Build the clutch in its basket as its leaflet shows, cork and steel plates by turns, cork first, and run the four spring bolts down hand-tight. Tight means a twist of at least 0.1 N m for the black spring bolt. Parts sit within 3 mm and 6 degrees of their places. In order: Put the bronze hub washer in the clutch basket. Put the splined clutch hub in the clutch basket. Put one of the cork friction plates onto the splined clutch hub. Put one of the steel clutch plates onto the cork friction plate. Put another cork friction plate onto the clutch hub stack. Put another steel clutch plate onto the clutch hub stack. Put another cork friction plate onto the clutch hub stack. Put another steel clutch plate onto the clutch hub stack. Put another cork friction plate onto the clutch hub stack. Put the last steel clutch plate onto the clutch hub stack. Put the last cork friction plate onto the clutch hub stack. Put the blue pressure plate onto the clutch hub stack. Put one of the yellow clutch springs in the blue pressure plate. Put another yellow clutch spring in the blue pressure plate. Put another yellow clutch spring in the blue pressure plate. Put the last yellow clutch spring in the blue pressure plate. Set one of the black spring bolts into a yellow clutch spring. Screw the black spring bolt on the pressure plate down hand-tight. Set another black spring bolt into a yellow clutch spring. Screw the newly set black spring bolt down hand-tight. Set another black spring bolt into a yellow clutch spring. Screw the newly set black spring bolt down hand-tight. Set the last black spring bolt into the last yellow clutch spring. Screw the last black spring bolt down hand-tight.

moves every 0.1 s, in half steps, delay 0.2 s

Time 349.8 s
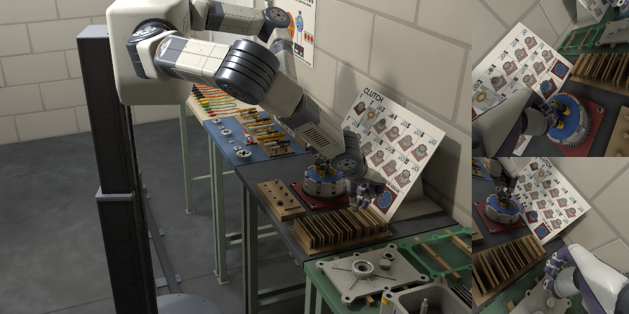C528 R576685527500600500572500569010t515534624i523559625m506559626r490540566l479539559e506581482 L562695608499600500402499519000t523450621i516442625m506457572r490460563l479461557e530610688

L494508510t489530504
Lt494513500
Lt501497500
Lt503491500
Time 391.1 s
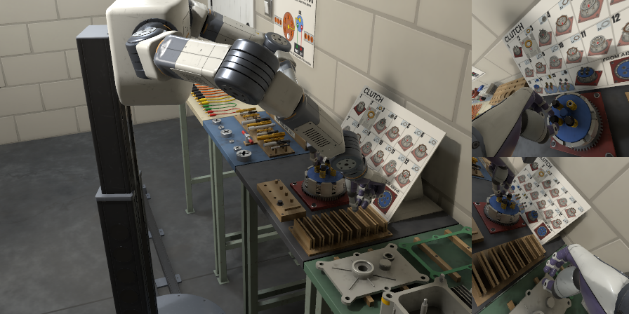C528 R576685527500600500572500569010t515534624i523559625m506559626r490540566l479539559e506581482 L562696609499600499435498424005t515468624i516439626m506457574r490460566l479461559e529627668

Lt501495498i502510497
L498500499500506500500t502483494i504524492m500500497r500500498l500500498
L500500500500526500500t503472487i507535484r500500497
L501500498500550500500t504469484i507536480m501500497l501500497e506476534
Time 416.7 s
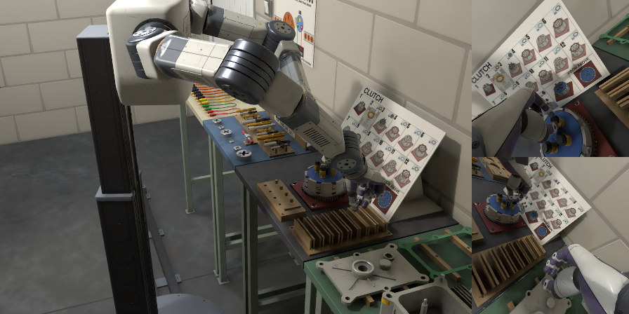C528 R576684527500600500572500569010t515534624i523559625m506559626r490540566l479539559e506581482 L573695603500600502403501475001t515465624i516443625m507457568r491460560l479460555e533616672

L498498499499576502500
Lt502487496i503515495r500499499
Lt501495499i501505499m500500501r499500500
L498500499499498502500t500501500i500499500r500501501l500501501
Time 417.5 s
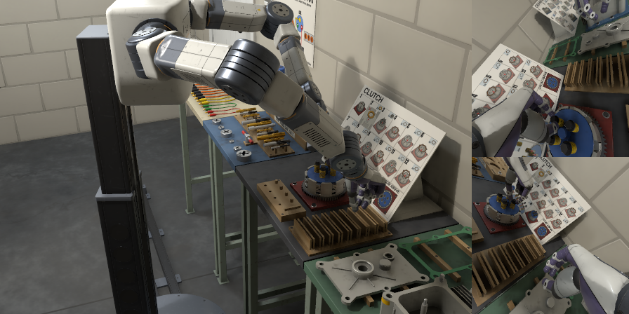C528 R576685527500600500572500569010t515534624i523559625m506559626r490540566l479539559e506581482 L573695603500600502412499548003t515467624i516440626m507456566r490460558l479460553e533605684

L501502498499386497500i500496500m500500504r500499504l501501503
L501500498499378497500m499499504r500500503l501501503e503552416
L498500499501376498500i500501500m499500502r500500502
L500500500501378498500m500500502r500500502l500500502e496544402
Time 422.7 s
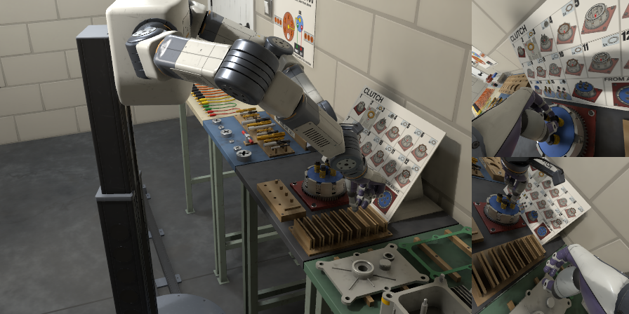C528 R576684527500600500572500569010t515534624i523559625m506559626r490540566l479539559e506581482 L573695603501600502445502417000t515464624i516442625m506456570r490460561l479460556e531625656

L498498499501624503500m500500497r500499497l500499498
L498498499501624503500e498448585
L498498499498622503500t502481493m500500497l500499498
L498498499499596502500m500500497r499499499e498450550
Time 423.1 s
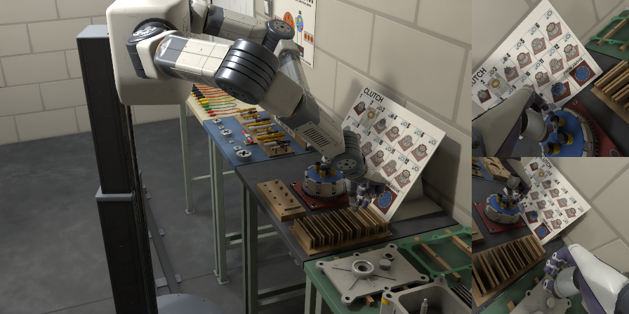C528 R576684527500600500572500569010t515534624i523559625m506559626r490540566l479539559e506581482 L573695603500600502401501485000t515465624i516442625m506456567r491460559l479460554e532616674

L498498499497554501500
L499498497499516502500t501491497i502510497m500499500
Lt500499500i500500501m500500502r501501500l500500501
L499498497500496500500t500502500i500498500
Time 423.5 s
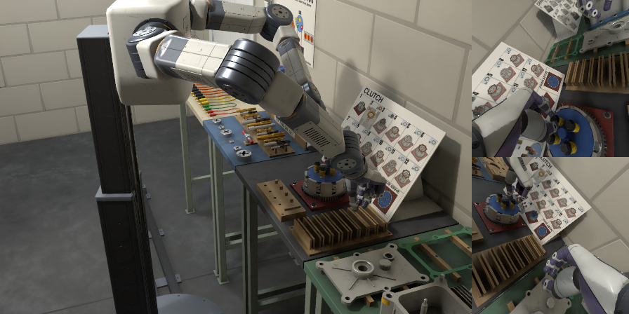C528 R576685528500600500572500569010t515534624i523559625m506559626r490540566l479539559e506581482 L573695603501600502412500548000t515464624i516442625m506456563r490459557l479459552e532607685

Lt500504500i499496499
L500502500500474500500t500506500i499495499m500500502r500500502l500500502
L502502501500432500500i499494499m500499504r499500504l501502503e500536472
L500502500498396499500i500497500m500500504r499501504l501502503
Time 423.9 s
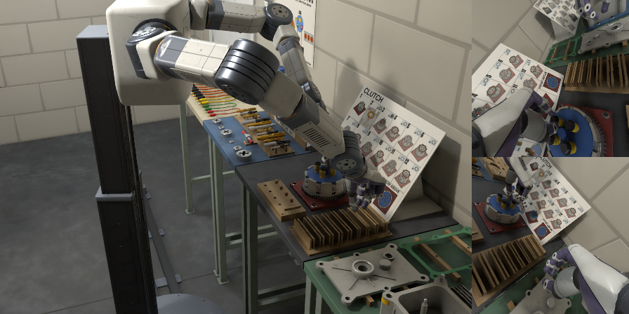C528 R576684527500600500572500569010t515534624i523559625m506559626r490540566l479539559e506581482 L573695603501600502412500548004t515467624i516439625m506456565r491460557l478459553e532607685

L501500498499380497500m500500504r499500506l500500502e504552423
L500500500499376497500r500500504l500500502
L500500500501376498500m500500502r500499503e498546401
L499502502501376498500m500500502r500500502l500500502
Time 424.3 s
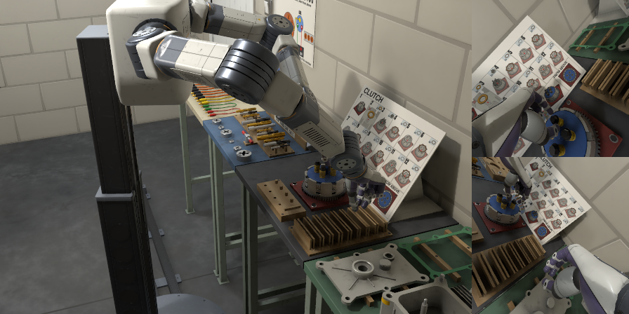C528 R576684527500600500572500569010t515534624i523559625m506559626r490540566l479539559e506581482 L573695603500600501400500491011t515471624i515434625m506456569r490460562l479461556e532615677

L500500500501378498500m500500502l500500502
L498500499501378498500t500496500i500509500m500500503e482532396
L498500499501378498500
L497500501503402499500t500496500i500504500
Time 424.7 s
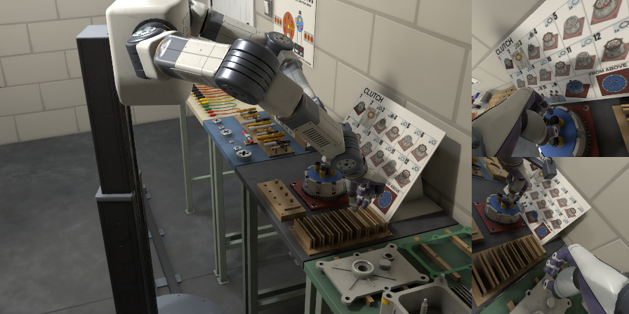C528 R576685527500600500572500569010t515534624i523559625m506559626r490540566l479539559e506581482 L573695603501600500440500420011t515472624i515434625m507456572r490460565l478461558e531625658

L497502501502446501500t500496500i500499500
L500502500500482500500
L500500500t500496500
L499500502500526500500t500495498i501508498
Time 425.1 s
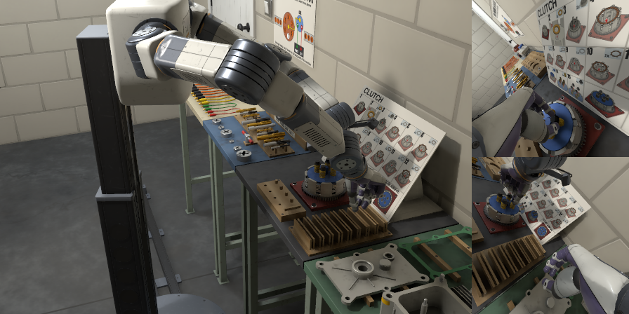C528 R576685527500600500572500569010t515534624i523559625m506559626r490540566l479539559e506581482 L573695603501600501501501400004t515467624i516440625m507456574r490460566l478461559e527628642

L502500501500570500500t501488496i502515495m500500497r500500497l501500498e515490558
L502500501502606501500t502482493i504520492
L500498500502620501500m500500497r500500497l501499497e523468595
L500498500501624503500t502482493m500500497r500500497
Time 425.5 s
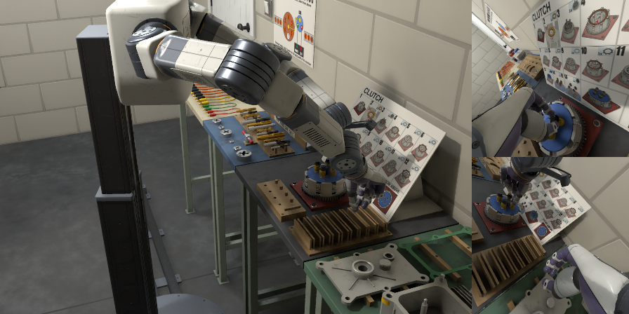C528 R576685527500600500572500569010t515534624i523559625m506559626r490540566l479539559e506581482 L573695603501600501482501402001t515465624i516441625m507456574r490460565l478461559e528627647

L500498500501624503500i501518493m500500497r500500497l500500498e515456600
L501498498501622503500t504482493m500500497r500500497l500500498
L501498498501622503500m500500497r500500497l500500498e502448594
L500498500501622503500
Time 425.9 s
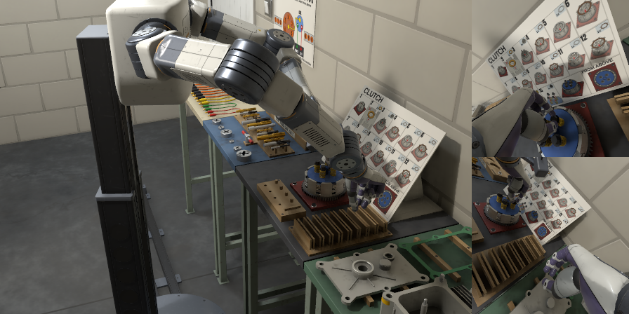C528 R576684528500600500572500569010t515534624i523559625m506559626r490540566l479539559e506581482 L573695603501600502415501447000t514464623i518442625m507456569r490460561l479460555e532621666

L498498499501622503500m500500497r500499497l500499498e496444572
L498498499499596502500
L498498499497552501500m500500497l500499498
Lt501491497i502510497m500500499r500500501l501500500
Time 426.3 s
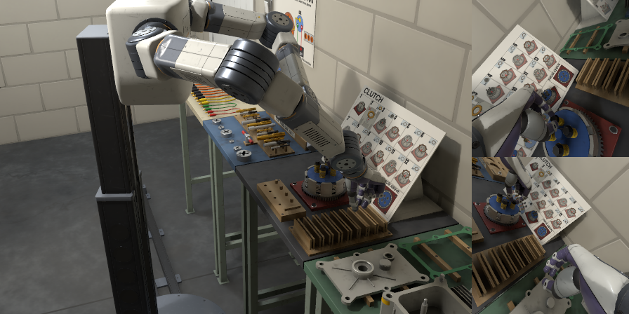C528 R576684527500600500572500569010t515534624i523559625m506559626r490540566l479539559e506581482 L573695603500600503401500517000t515464624i516442625m507456567r490460559l479460553e532611682

L499498497499500502500t499500500i500500501m500500502l500501501
Lt500502500i500498500m500500502
Lt500504500i499496499
Lt500506500i499496499m500500502r500500502l500500502
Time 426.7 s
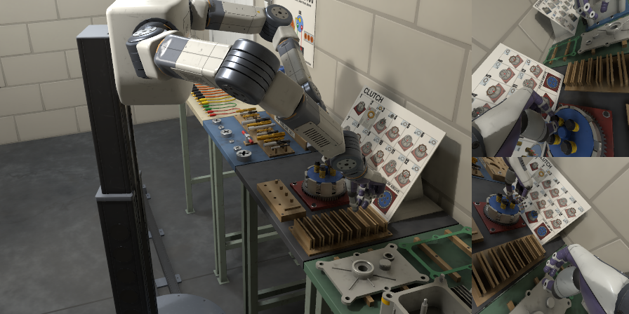C528 R576685527500600500572500569010t515534624i523559625m506559626r490540566l479539559e506581482 L573695603501600502412499548001t515464624i516440626m507456565r490460558l479459552e532608686

Li499495499m500501505r500500504l501502503
Li500497500l501502503
L502500501500492500500m499500505r500500502l501501503
L500502500500454500500m499500502r500500502e501520482
